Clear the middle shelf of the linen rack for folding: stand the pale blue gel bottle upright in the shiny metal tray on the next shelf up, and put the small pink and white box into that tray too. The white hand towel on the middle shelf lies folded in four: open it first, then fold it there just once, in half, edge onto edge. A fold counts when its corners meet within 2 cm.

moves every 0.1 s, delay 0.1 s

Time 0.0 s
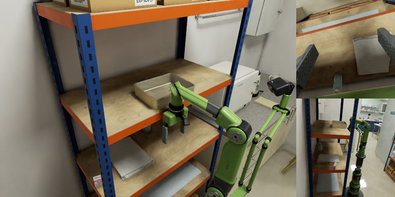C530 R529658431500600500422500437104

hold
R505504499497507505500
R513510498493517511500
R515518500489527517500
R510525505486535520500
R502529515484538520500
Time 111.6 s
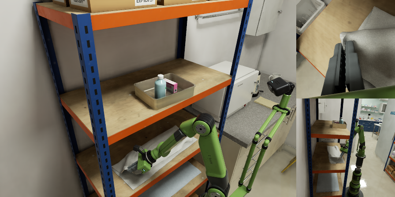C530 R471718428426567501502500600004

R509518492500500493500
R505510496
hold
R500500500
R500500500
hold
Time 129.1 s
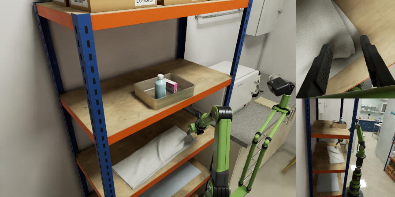C530 R568718510482584552595500532047

R499508499499500501506
R499516498499501501500
R500521496498502501500
R499522496498501502500
R499520496498501502500
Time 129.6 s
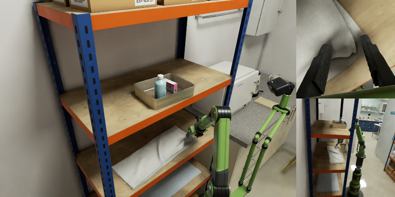C530 R568724509482584551595502531053

R500515497499501501500
R500509498
hold
hold
hold
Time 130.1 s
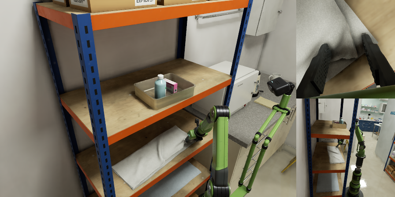C530 R568731508481585550595504530053

R500500500500500500490
R500501500500500500490
R500501500500500500490
R500501500500500500490
R500500500500500500490
R500500500500500500490
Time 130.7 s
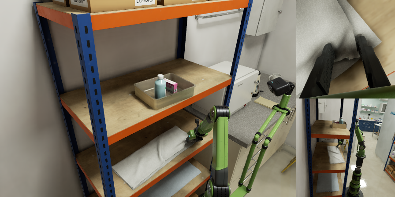C530 R567731508480585550595505530032

R500500501500500500490
R500500501500500500490
R500500500500500500490
R500500500500500500492
R500500500500500500494
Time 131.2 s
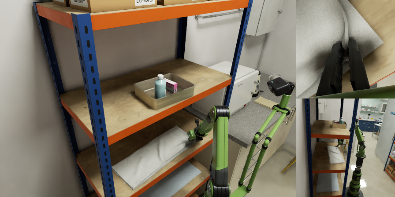C530 R568731508480585550595505530010

hold
hold
hold
R500500500500500499490
hold
hold
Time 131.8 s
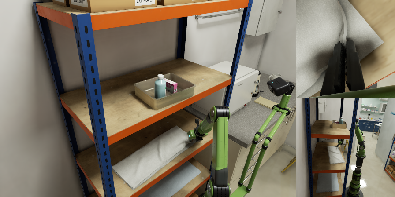C530 R567731508481585549595504530005

hold
hold
hold
R500494501
R499488503501501499500
R499484505502501498500
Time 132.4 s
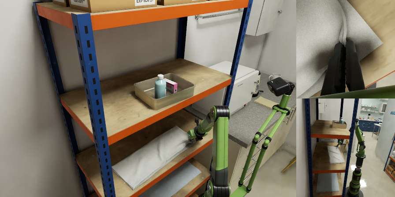C530 R567728508482585550596503529005

R499482507502500498500
R501482508501500498500
R503485508501500499500
R505492505
R508501501501500500500
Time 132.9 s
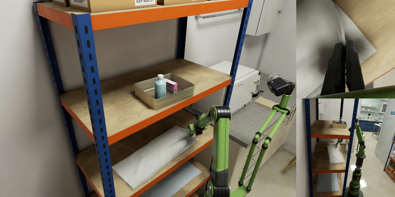C530 R568721512483584552596501529005

R509508497
R509512495501501500500
R507511495
R505508496
R503505497
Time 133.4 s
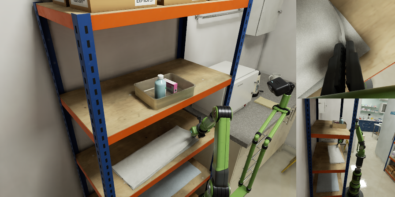C530 R572725510484583553596501529005

hold
hold
hold
R500500500501500500540
R500500500501500500540
R500500500500500500540
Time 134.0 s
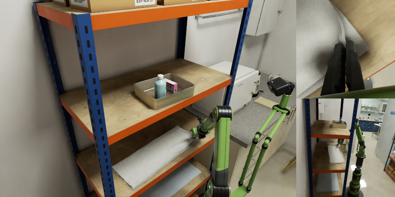C530 R572726510483583554596501529005

R500500500500500500540
R500500500500500500540
R500500500500500500540
hold
hold
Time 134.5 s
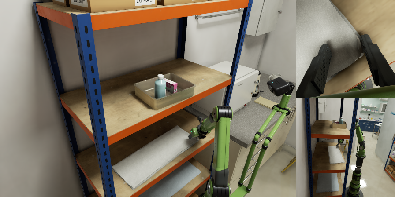C530 R572726510483583554596500529059

hold
hold
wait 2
R501485496501500500534
R504469491503500501500
R508460484505501501500
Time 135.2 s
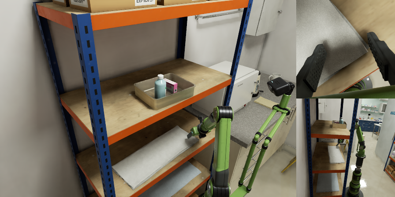C530 R573719508483582555596500529074

R511458479506502501500
R513458474507503502500
R515459471508504502500
R515461470508504502500
R514464471508504502500
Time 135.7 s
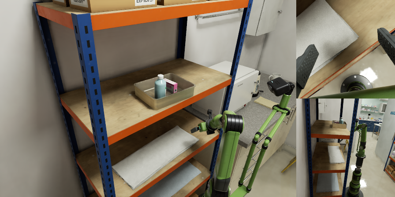C530 R580697494484573567597500523104

R512470476506504502500
R509477481505503501500
R504487490
R501496497
hold
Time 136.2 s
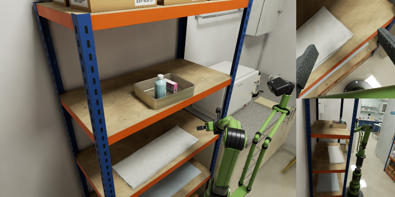C530 R584686485486567573598500519104

hold
hold
hold
hold
hold
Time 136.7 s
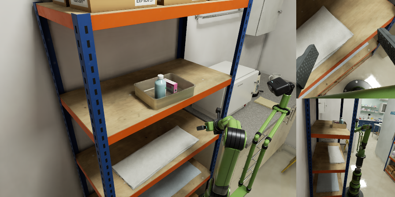C530 R584687485486567573598500519104

hold
hold
hold
hold
hold
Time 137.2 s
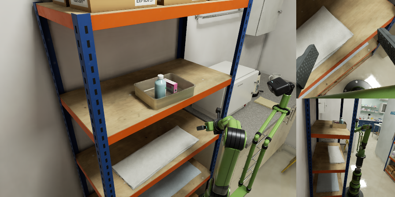C530 R584687485486567573598500519104

done
